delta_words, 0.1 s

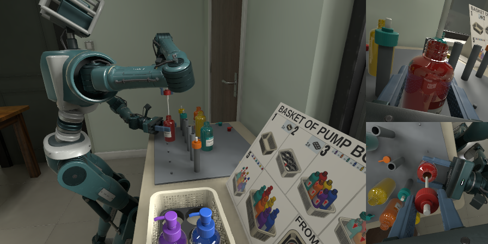R -78 182 906, 0 100 0, -100 0 -6, 31. L -70 346 901, 91 0 -42, -42 0 -91, 53. Base. Camera 1241, -1 34 94, 100 4 0

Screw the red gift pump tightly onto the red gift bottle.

R down 23 close 6 L close 10
